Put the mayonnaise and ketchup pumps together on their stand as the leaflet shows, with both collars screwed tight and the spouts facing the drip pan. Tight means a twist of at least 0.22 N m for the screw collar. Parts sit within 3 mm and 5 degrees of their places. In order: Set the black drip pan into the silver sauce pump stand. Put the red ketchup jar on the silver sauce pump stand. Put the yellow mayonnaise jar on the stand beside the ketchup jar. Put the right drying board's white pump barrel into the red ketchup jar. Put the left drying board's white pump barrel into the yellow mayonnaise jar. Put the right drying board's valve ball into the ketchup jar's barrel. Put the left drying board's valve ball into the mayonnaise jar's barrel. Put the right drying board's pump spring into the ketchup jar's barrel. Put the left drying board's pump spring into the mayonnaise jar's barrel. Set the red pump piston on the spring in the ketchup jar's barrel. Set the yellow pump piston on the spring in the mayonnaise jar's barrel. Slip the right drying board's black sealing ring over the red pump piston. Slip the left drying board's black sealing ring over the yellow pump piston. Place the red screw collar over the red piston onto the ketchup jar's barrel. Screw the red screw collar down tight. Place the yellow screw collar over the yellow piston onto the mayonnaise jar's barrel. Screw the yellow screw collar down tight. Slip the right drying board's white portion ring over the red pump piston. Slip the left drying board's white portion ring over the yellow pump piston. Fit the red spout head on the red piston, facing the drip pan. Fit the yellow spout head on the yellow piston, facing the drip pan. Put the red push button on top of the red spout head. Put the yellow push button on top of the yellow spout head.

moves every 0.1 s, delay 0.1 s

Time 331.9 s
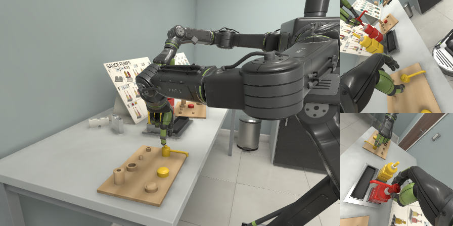C518 R496544502498600499448498414017t513529624i525562625m506561625r490543556l478541551e573502561 L497574418500600500484500401049t515485625i523421626m506421625r490460566l479461560e541519341

R502501501
R502499501t504529489i497486495m499485492
Rt502510498i499495499m500494498
Rt501499500i499501500m500501500
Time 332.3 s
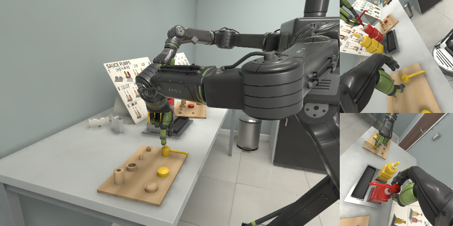C518 R497544502498600499448498414018t512529624i526562625m505561625r490543556l478541551e573502561 L497574418500600500484500401049t515485625i523421626m506421625r490460566l479461560e541519341

Rt501497500i499504500m501504500
Rt501496500i500505500m500505500
Rt502485500i500516500m500517499r500499502l500499501
Rt502487500i499515499r500498506l500498505
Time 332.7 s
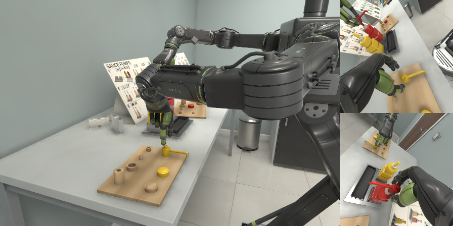C518 R497544502498600499448498414026t513525624i525567625m506566626r490543556l478541551e573502561 L497574418500600500484500401049t515485625i523421626m506421625r490460566l479461560e541519341

Rt501492500i498510500m501510500r500499504l500499504
Ri499502500r500499503l500499503
Rr500500502l500500502
Ri500499500
Rr500500502
Rr500500502l501500502
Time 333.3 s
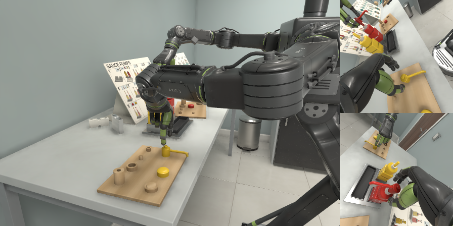C518 R497544502498600499448498414049t515515624i524578625m507579626r490541564l478540558e573502561 L497574418500600500484500401049t515485625i523421626m506421625r490460566l479461560e541519341

Rr500500502
Rr500500502
Rt500505500i500495500m500495500r500499502l500499502
R502498500500497499500
R502497500500495498500i500495500m500495500l500500501
R502497500500496498500t501500500i499500500m500499500
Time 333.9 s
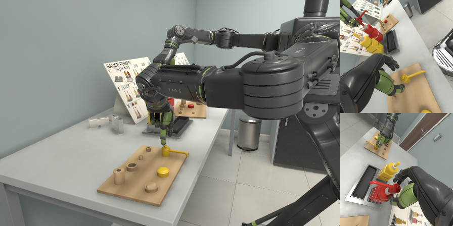C518 R497544502499600499451499413041t515519624i524574625m507574625r490540566l479539560e573502561 L497574418500600500484500401049t515485625i523421626m506421625r490460566l479461560e541519341

Rt501503500i499498500m500498499r500500499l500501499
R501499501t500502500i500499500m500499500r499500500l501500500
Ri500498500m500498500r500500499l500500499
Rt500504500i500495500m500495500r500500501l500499500
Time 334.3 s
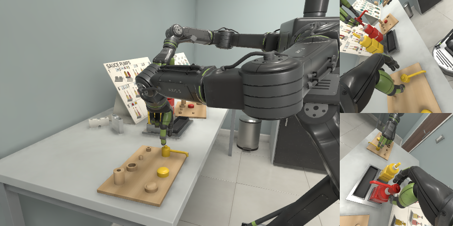C518 R497543502500600500453500412036t515521624i524572625m507572625r490540566l479539559e572502560 L497574418500600500484500401049t515485625i523421626m506421625r490460566l479461560e541519341

Rt500511500i500488500m500488500
Rm500488500l500500501
Rt500510500i500489500m500489500
Rt500501499i500499499m500500499
